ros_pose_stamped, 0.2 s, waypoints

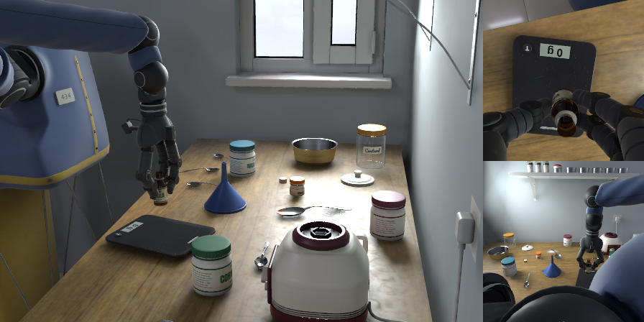R 576 -331 125, 1 0 -100, 14 99 0, 22, tips 0 -24 176, 15 20 178, -15 20 178. Base. Camera 1186 -1564 618, -30 91 -30, 95 30 -2
pose: {position: {x: 0.5757, y: -0.3310, z: 0.1248}, orientation: {x: 0.069, y: 0.998, z: 0.001, w: 0.005}}
gripper: {position: 0.0219}
thumb: {thumb_x: 0.0000, thumb_y: -0.0242, thumb_z: 0.1757}
index: {index_x: 0.0152, index_y: 0.0201, index_z: 0.1775}
middle: {middle_x: -0.0152, middle_y: 0.0203, middle_z: 0.1776}
base: {forward: 0.0000, left: 0.0000, turn_left: 0.000}

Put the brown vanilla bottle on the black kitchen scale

pose: {position: {x: 0.5497, y: -0.3419, z: 0.1026}, orientation: {x: 0.078, y: 0.997, z: 0.001, w: -0.005}}
gripper: {position: 0.0070}
thumb: {thumb_x: 0.0000, thumb_y: -0.0108, thumb_z: 0.1710}
index: {index_x: 0.0152, index_y: 0.0095, index_z: 0.1738}
middle: {middle_x: -0.0152, middle_y: 0.0096, middle_z: 0.1738}
